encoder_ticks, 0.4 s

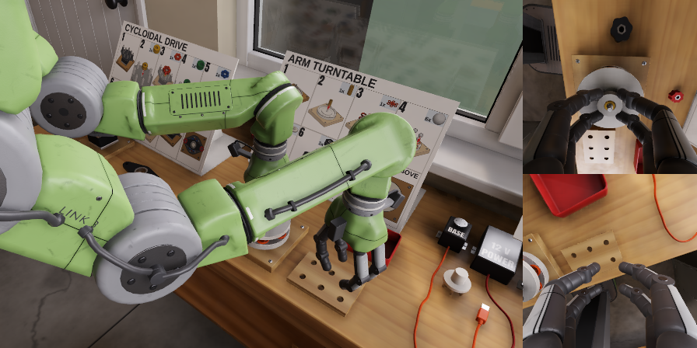R joints 19 -25 50 75 137 124 -137, 404 -305 875, 1 0 -100, -26 -97 0, 26, tips 19 -21 147, 18 21 147, -18 21 146, -18 -21 147. L joints -40 12 22 60 142 116 7, 435 -105 849, 0 0 -100, 100 9 0, 18, tips 19 17 146, 18 -17 146, -18 -17 146, -18 17 146. Torso joints 814. Base. Camera -8 -455 1389, 61 50 -62, 66 -75 4
2259,1761,2619,2900,3609,3455,492,26,19,-21,147,18,21,147,-18,21,146,-18,-21,147,1588,2182,2301,2732,3660,3362,2132,18,19,17,146,18,-17,146,-18,-17,146,-18,17,146,814,0,0,2048

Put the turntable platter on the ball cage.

2259,1761,2619,2900,3609,3455,492,26,19,-21,147,18,21,147,-18,20,146,-18,-21,146,1588,2183,2299,2731,3661,3360,2133,16,19,18,146,18,-16,146,-18,-16,146,-18,16,146,814,0,0,2048
